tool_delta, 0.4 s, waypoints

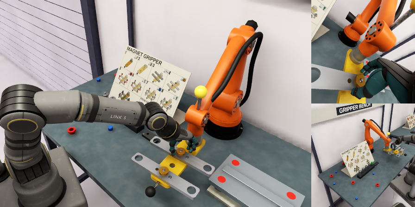R 94 616 569, 0 100 0, 93 0 36, 46, tips 13 10 104, 18 68 106, 3 69 106. Base. Camera 782, 1 60 80, 100 -1 0

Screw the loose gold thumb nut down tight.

R500500500500500500481t500508499i500493499m500495499 B500500500
